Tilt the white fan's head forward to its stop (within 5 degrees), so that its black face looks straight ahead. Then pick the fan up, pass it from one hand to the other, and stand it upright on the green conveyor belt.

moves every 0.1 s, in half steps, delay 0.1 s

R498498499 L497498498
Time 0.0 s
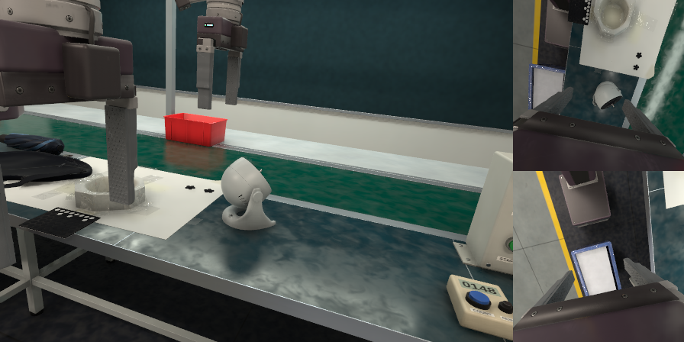C517 R463535313500600500534500594110e411431304 L483519412500600500534500594110e429421396

R497498501501496498500 L498502499504502500500
R495496504502490497500 L499508497510506499500
R495496509504482493500 L500516496515510497500
R495496513505476491500 L500522496523514497500
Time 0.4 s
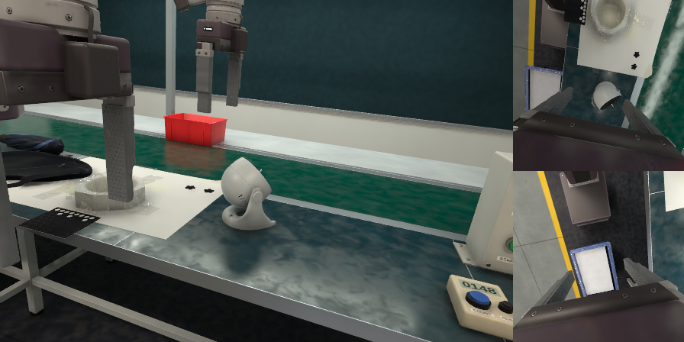C517 R463535313502600501529499596110e410431304 L484520412500600505536496593110e429421395

R494494515504470489500 L500528496527516497500
R495492518505468487500 L504530493530516496500
R495494518507468488500 L504532493531518497500
R495494518507468488500 L503532490531518497500
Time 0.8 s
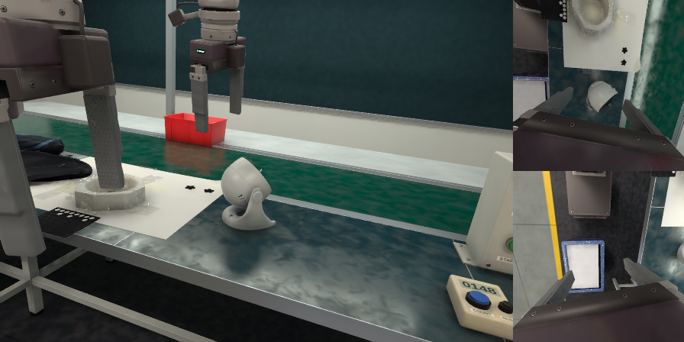C517 R462534317509599506507494600110e407427304 L485527411504597524547477585110e431421389

R495494518507466488500 L503530490530518496500
R493494517507466488500 L503530490530520496500
R493494517507468488500 L503530490530520496500
R493494517507468488500 L506528490530518496500
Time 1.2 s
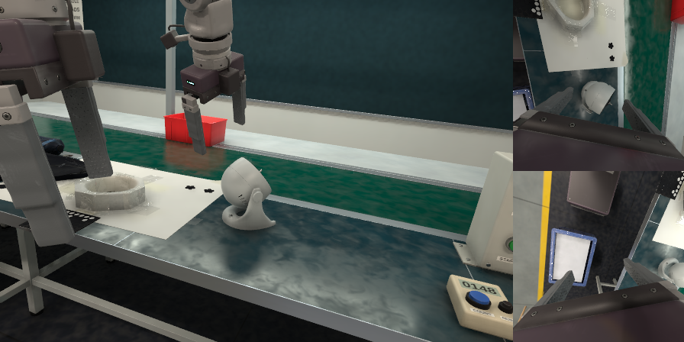C517 R461533321516598513481490598110e404425304 L486534409511589544557458571110e436424382

R492494518507466488500 L506528490530518496500
R492494518507466488500 L506528490531518497500
R491494520507466488500 L507530495530518496500
R491494520507466488500 L511534504525516496500
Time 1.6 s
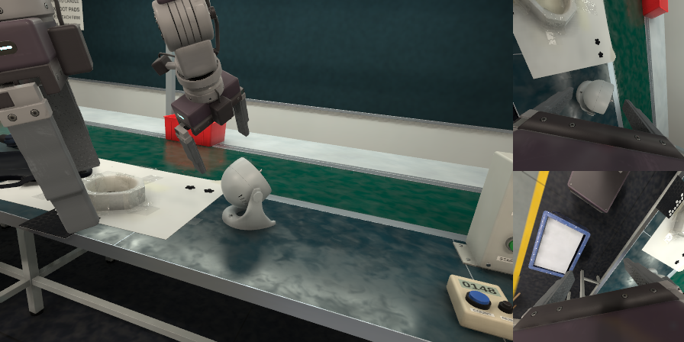C517 R460532325520595522457488589110e401423303 L487541407519577561564443551110e442432373

R490494517507470488500 L511534513515510497500
R491494516506472490500 L509530521
R493494512505476491500 L505518519501502498500
R494494510503484495500
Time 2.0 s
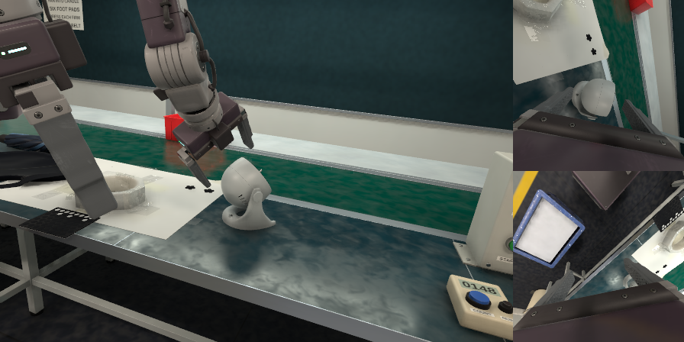C517 R459531329522592531437489577110e400422302 L490548410524570567566438541110e448441370

R495496504502492497500 L497500501
R497498501501496498500
hold
R498498499
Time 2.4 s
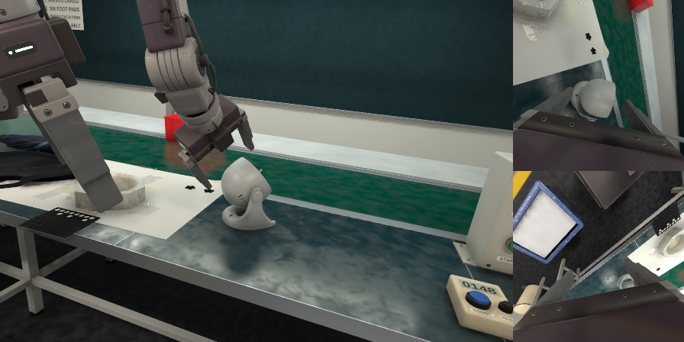C517 R459531330522592533433490573110e400422301 L490548411525570567566437541110e449442370

hold
hold
hold
R494498499 L497494498
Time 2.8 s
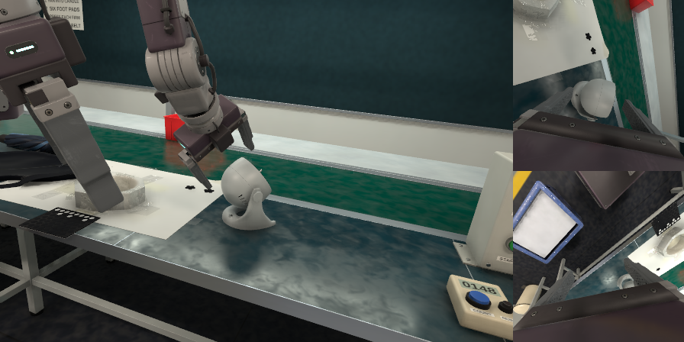C517 R459531330522592533433489573110e400422301 L490548411525570567566437541110e449442370

hold
hold
hold
hold
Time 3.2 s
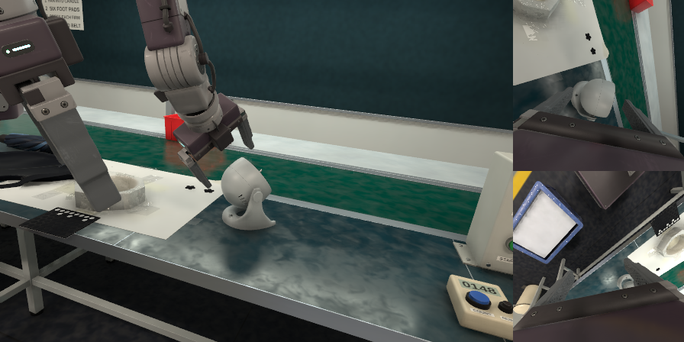C517 R458531330522592533433489573110e400421301 L490548411525570567566437541110e449441370

L501510507
L505522516
L509528526501500498500
R498498499 L509530528
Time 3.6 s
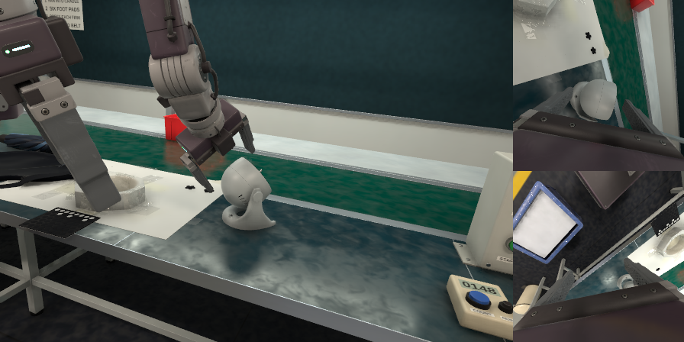C517 R458531330522592533433489573110e400421301 L491551413525570567566437541110e450444371

L511530529501500498500
L509528528
L508526527
L507524525
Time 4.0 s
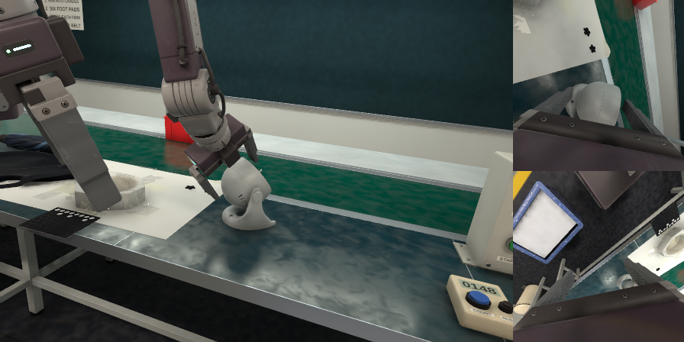C517 R458531330522592533433489573110e400421301 L494558420525569567566437541110e454450375

L506518517
L503510511
L500504504
hold
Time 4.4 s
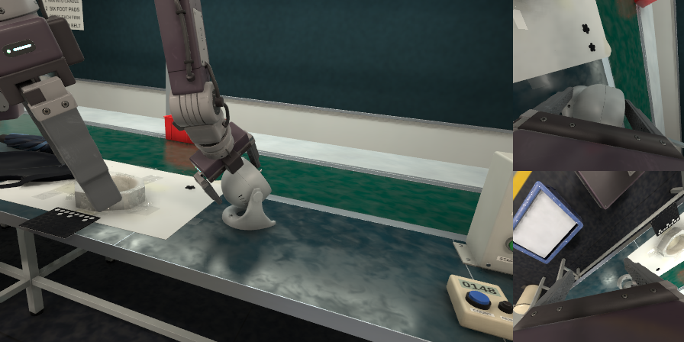C517 R458531330522592533433489573110e400421301 L495562423525569567566437541110e456454379

hold
L497498498500500500460
L497498498500500500460
L498498499500500500460
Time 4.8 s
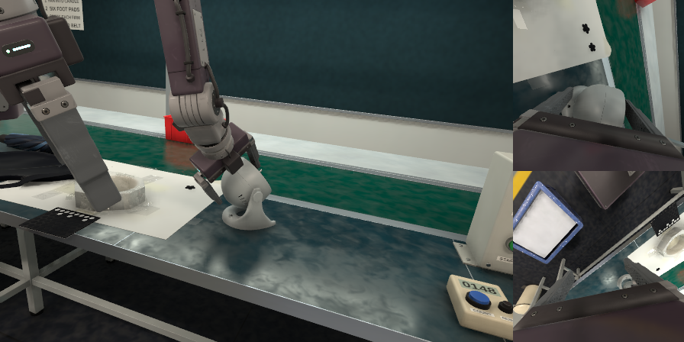C517 R458531330522592533433489573110e400421301 L495562423525570567566437541096e456455379

L497498498500500500490
L497498498500500500490
L497498498500500500490
hold
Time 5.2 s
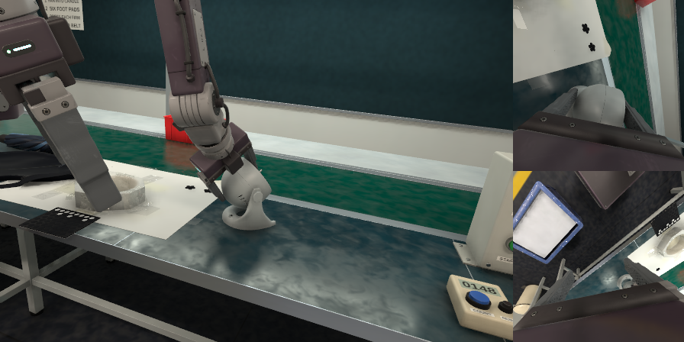C517 R458531330522592533433489573110e400421301 L495562423525569567566437541091e456455379

hold
hold
hold
L497498501497500505500
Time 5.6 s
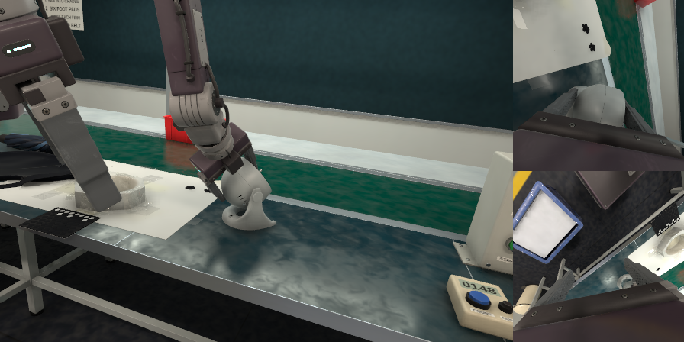C517 R458531330522592533433489573110e400421301 L495562423525569567566437541091e456455379

L497498501493500512500
L497498498489500519500
L498498499487500523500
L498498499485500526500
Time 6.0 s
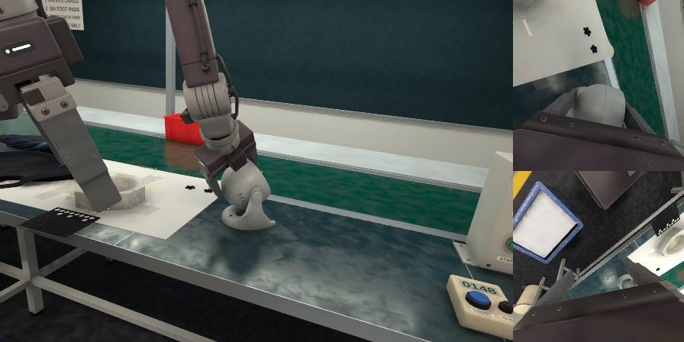C517 R458531330522592533433489573110e400421301 L495562423517576563572447544091e456453381

L499498502484500528500
L499498502484500528500
L499498502485502526500
L499498502485502526500
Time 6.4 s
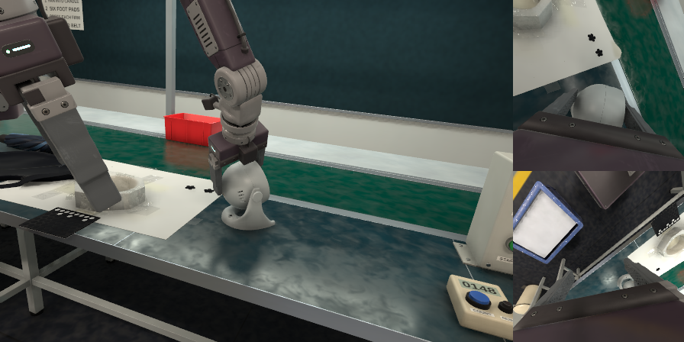C517 R458531330522592533433489573110e400421301 L495562423499585553581470550091e456453385

L499496502485500526500
L499498502486500524500
L501498503488502521500
L499498502491502516500
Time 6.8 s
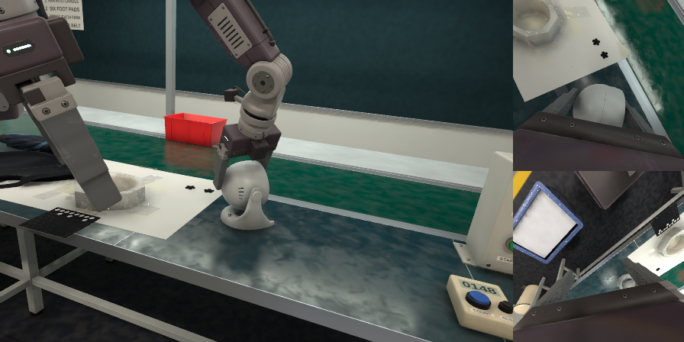C517 R458531330522592533433489573110e400421301 L495562423481588543585492552091e458460389

L499498502494500510500
hold
hold
hold
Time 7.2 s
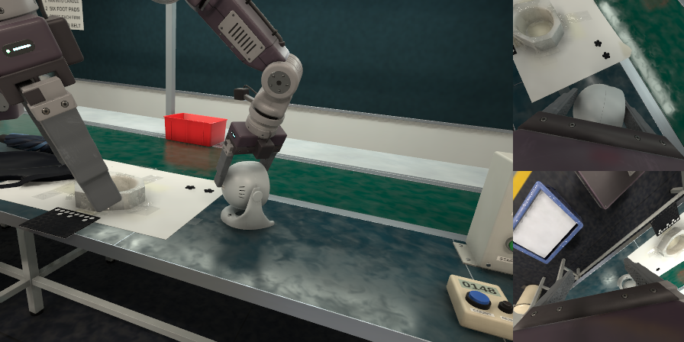C517 R458531330522592533433489573110e400421301 L495561423476588540585500552091e459465391

L491498488500506500500
L484498475500512500500
L476498461500520500500
L471498454499526502500
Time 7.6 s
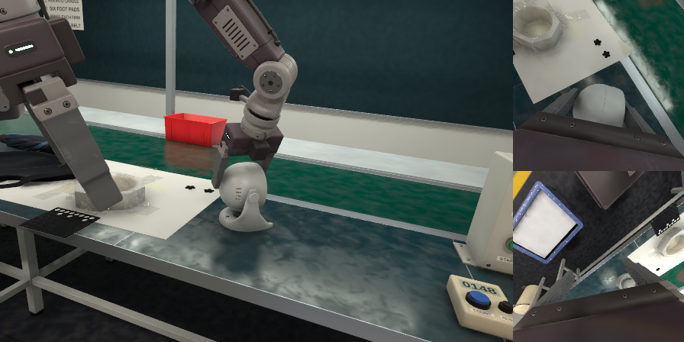C517 R458531330522592533433489573110e400421301 L494562421479588542588498547091e459462389

L470498451499530502500
L474496453499534502500
L474496457498536503500
L476496461499536502500
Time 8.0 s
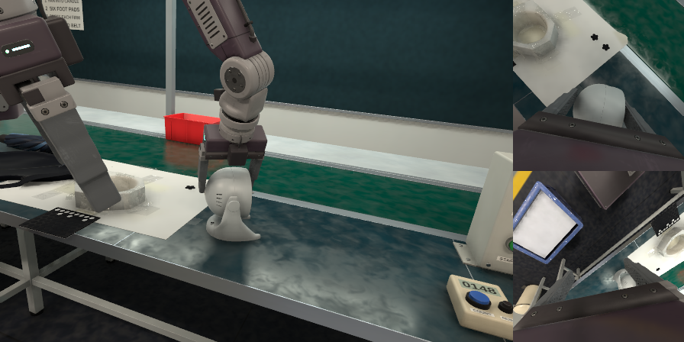C517 R458531330522592533433489573110e400421301 L488562411490588546597498525091e456452382

L479496465499538502500
L479496468499538502500
L482496471499538502500
L484496475500536500500
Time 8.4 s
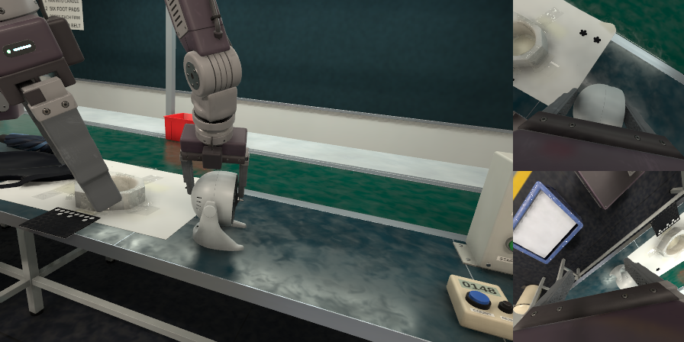C517 R458531330522592533433489573110e400421301 L484562404502588547600499497091e452446376

L489496480500532500500
L491496483500528500500
L493496489499520502500
L493496492499514502500
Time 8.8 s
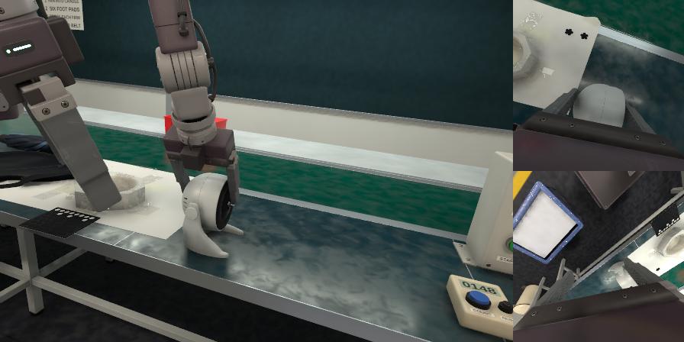C517 R458531330522592533433489573110e400421301 L483562400513588545596499474091e450442373

hold
hold
L498496499
hold
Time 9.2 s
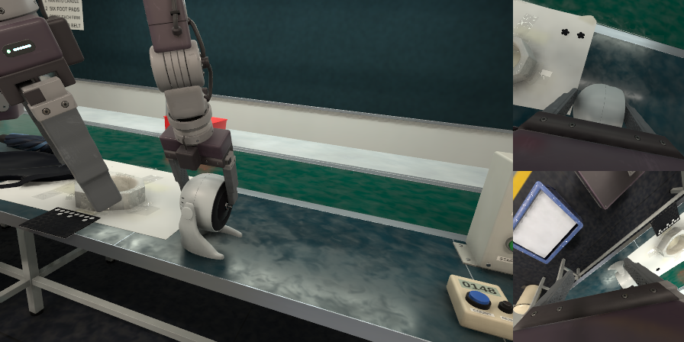C517 R458531330522592533433489573110e400421301 L482561399514589544595500470091e449442373

L498498499501500498519
hold
hold
hold
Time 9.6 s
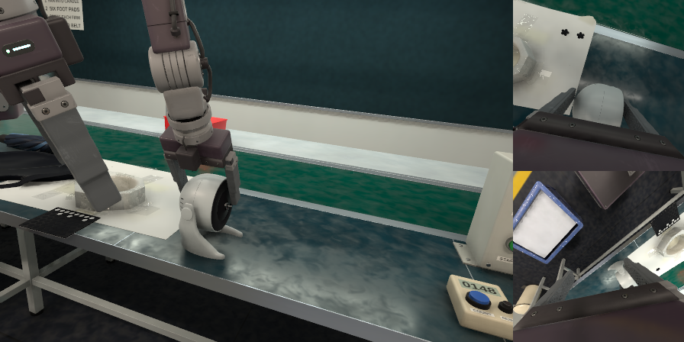C517 R458531330522592533433489573110e400421301 L482561399515588544595499470110e449442373

R499500502 L497496498
R504504518501496498500 L494480490
R510510535502490497500 L490458478
R516514557504484493500 L486436467
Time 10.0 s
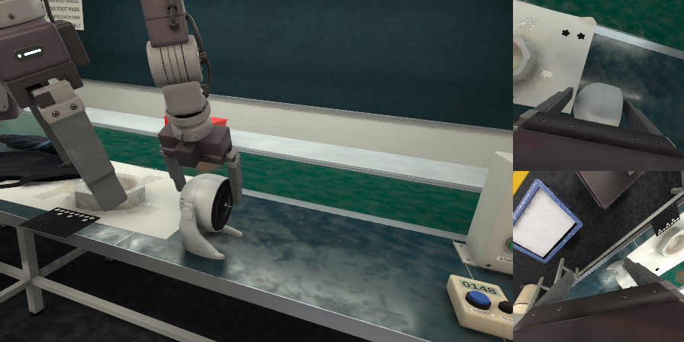C517 R459531333522591534431490572110e401422302 L482559397515588544595499470110e448440372

R522518575505480491500 L484424463497500501500
R526522584503476490500 L480422475490496501500
R528526589506476490500 L475428491479490504500
R529526595506476490500 L473448510471486507500
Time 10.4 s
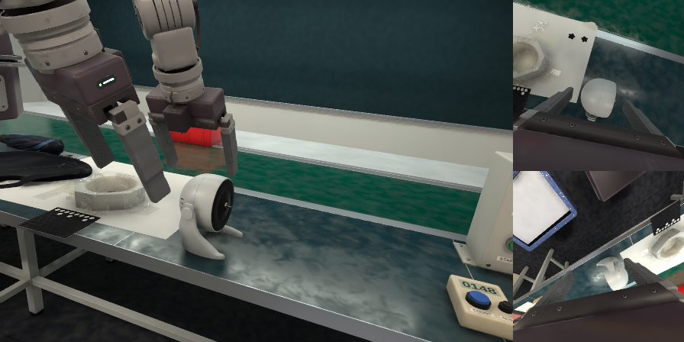C517 R464536348521590539420492560110e407428309 L479543391514591540596498471110e438428371

R528526596506474490500 L476466523468484505500
R529526595506474490500 L477472528466484504500
R529526590506476490500 L480472528465484505500
R526528579506480490500 L478470527465484505500
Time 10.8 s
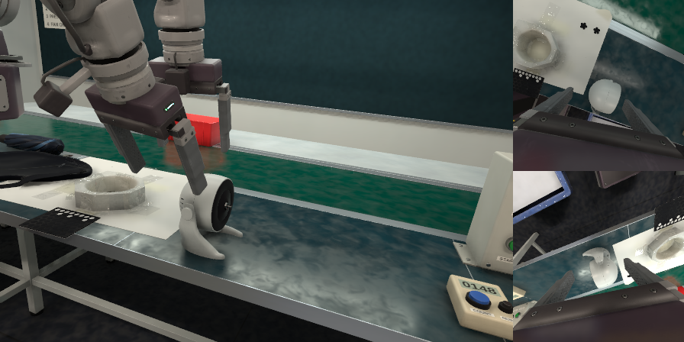C517 R471543369518587546410496544110e413440318 L474536396508598518598495483110e429419382

R521534565507486492500 L478470527466486504500
R514534545 L479470525466486504500
R509528526 L479472525465484505500
R505514512501500498500 L481472526465484505500
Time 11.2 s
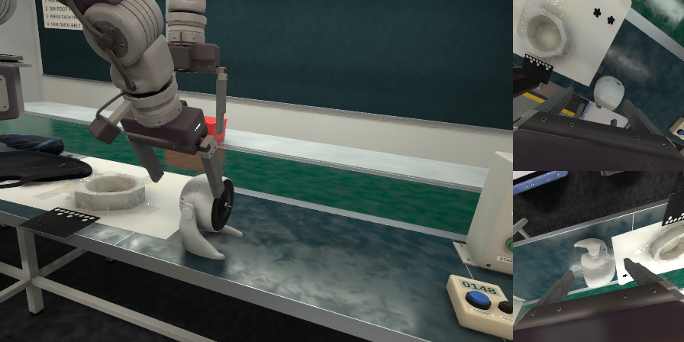C517 R475550381517585550407498536110e418452324 L470530402504600493600496495110e423417393

L482472524466486504500
R498498499 L480472523469486503500
L481474521470488504500
L484478516477490503500
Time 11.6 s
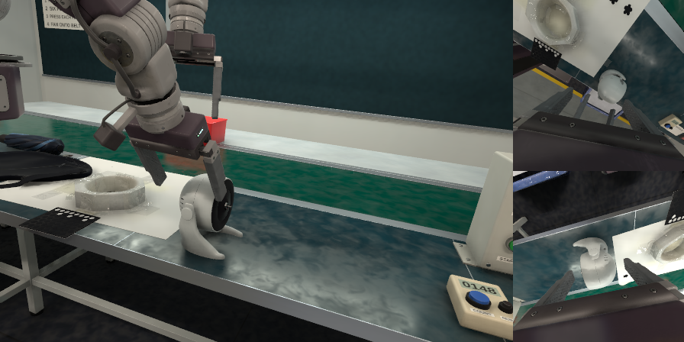C517 R476552382518585550407498536110e418455325 L466524408504595469600499507110e421418402

L490484510483492502500
L494492503
L497496501
hold
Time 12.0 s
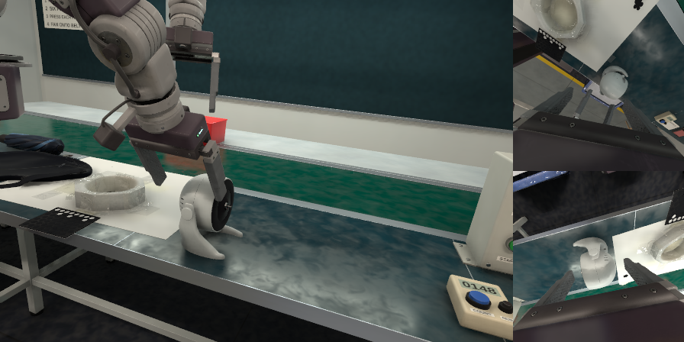C517 R476552382518585550407499536110e418454325 L465521410504591459599501512110e421419407

hold
hold
hold
L497500498
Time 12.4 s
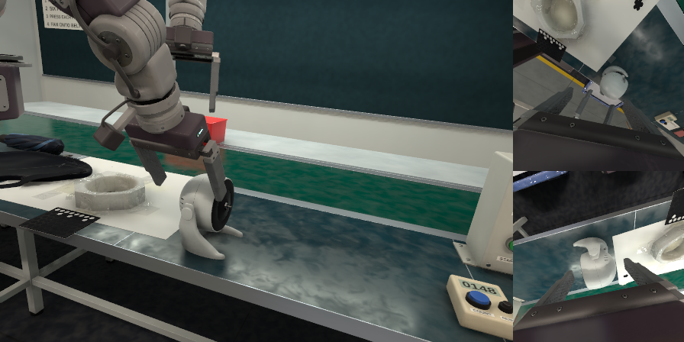C517 R476551382518585550407499536110e418454325 L465521410504591460599501512110e421419407

hold
hold
hold
R501510507
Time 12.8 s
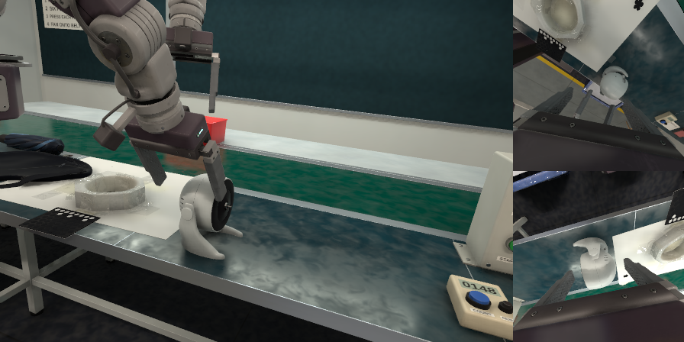C517 R476552382518585550407498536110e418454325 L465521410504591460599501512110e421419407

R504522514
R506528517
R505530519501500498500
R505534519
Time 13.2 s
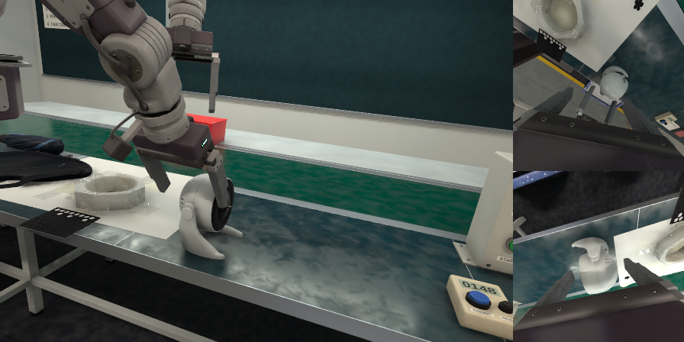C517 R477556385518585550407498536110e419460327 L465521410504591460599501512110e421419407

R505534519
R505532519
R505528519
R504522514
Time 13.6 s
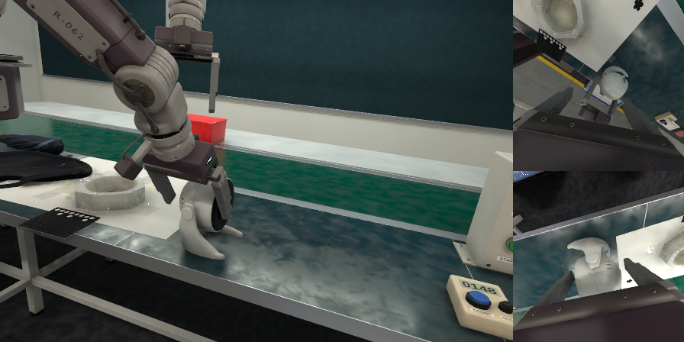C517 R479564389518585550407498536110e420469330 L465521410504591460599501512110e421419407

R502514508
hold
hold
hold
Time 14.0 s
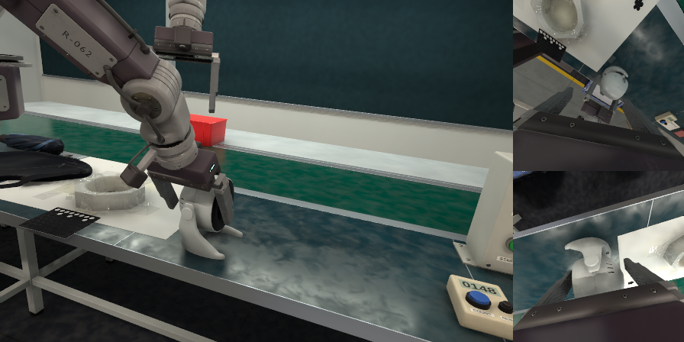C517 R479567391518585550407499536110e420474331 L465521410504591460599501512110e421419407

R497498498498500499460
R497498498498500499460
R498498499501500498460
R498498499501500498490
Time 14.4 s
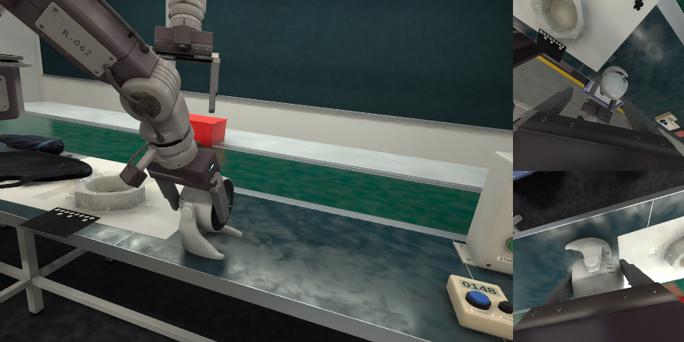C517 R479567391518585549407499536091e420474331 L465521410504591460599501512110e421419407

R498498499500500500490
R498498499500500500490
hold
hold
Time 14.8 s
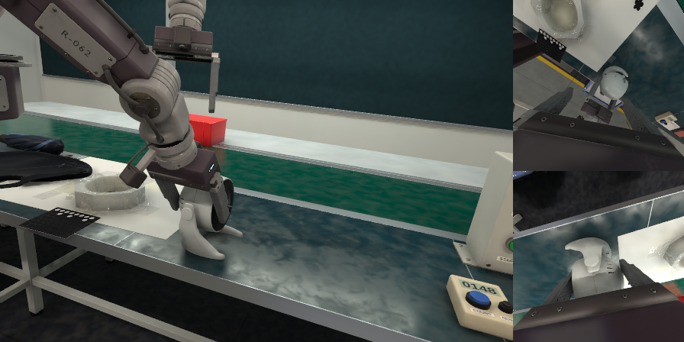C517 R479567391518585550407499536091e420474331 L465521410504591460599501512110e421419407

hold
hold
hold
R494482499 L498502496
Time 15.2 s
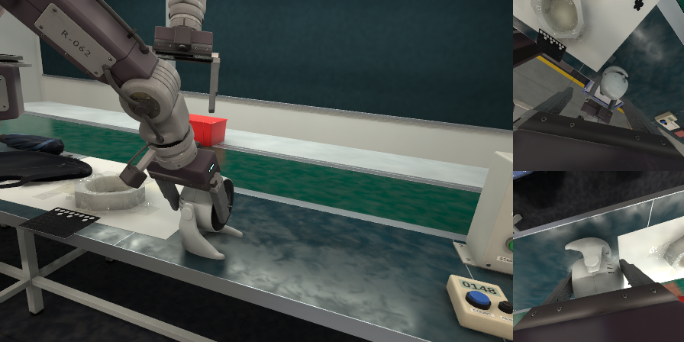C517 R479567391518585550407499536091e420474331 L465521410504591460599501512110e421419407

R489464499 L498506495
R482440499500496500500 L499508493
R475426500500492500500 L498510492500500500500
R469428501500482500500 L498512492
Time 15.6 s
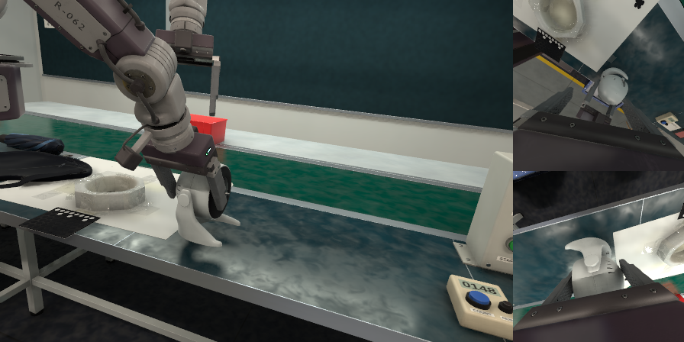C517 R477559391518585550406499534091e419467331 L465523409504591460599501512110e422420407

R465442501502472501500 L498514492
R467462502502466501500 L498514492
R472478500502464501500 L498512492
R475486500500466500500 L499510493
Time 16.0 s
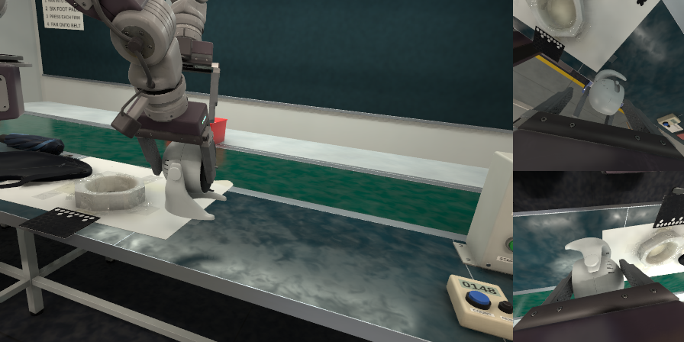C517 R471548392507585552401499515091e417458329 L465526407504591459599501511110e423421408

R478486499500472500500 L499510493
R482490499500478500500 L497508494
R487492499502484501500 L496504495
R491494500
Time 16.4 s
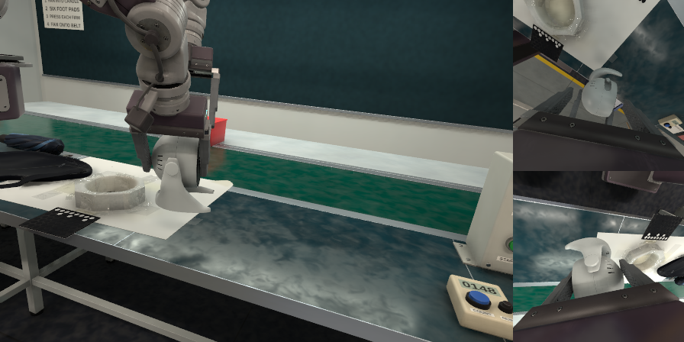C517 R467547392496585552400498495091e419461329 L465529406504591460599501512110e425421408

L497500498
hold
hold
R498496496501500498500 L497510494
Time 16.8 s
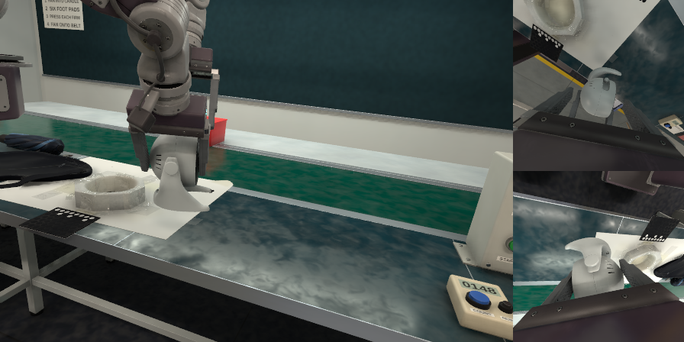C517 R466547392495585553400498493091e419461328 L465529406504591460599501512110e425422408

L496524486499498502500
L496534482
R498496499 L499538481
L499536481
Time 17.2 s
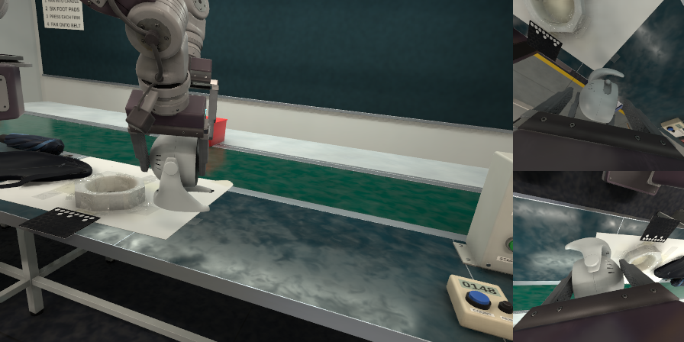C517 R466547391495585553400499493091e419461328 L465535404503591459599502512110e427424409

L499534481
L498534483
L495532484
L496524486
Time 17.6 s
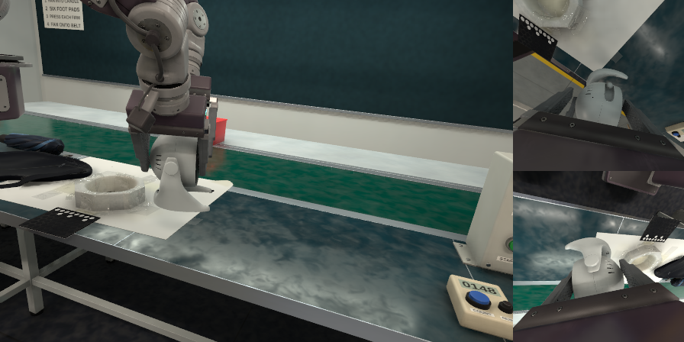C517 R466547392495585553400499493091e419461328 L465543400503591459599502512110e432427409

L499514490
L498506495
hold
hold
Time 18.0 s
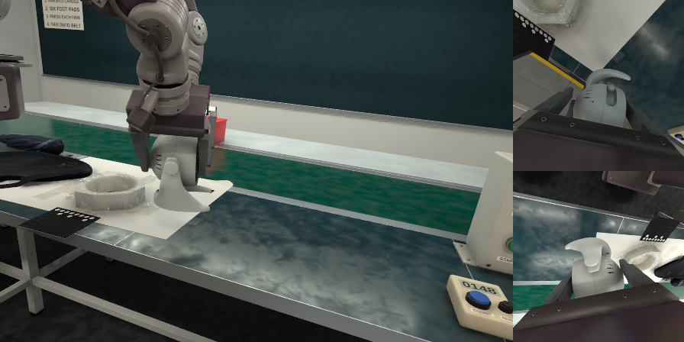C517 R466547392495585553400499493091e419461328 L465546398503591459599502512110e434429410

L498498499500500500460
L498498499500500500460
L498498499500500500460
L498498499501500498460
